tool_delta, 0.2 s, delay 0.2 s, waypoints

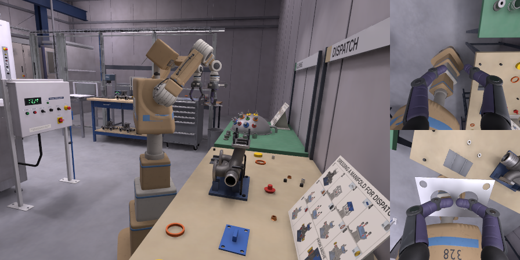R 120 162 1470, 0 100 0, 16 0 -99, 4, tips 0 -11 130, 0 9 131. L 16 169 1874, 0 100 0, 97 0 -23, 34, tips 0 26 146, 0 -25 147. Base. Camera 523, 1 22 98, 100 -4 0

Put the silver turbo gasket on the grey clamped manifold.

R498498500500500500496t500507495i500488493 L501498500500500500501t500500500i500499500 B507490482
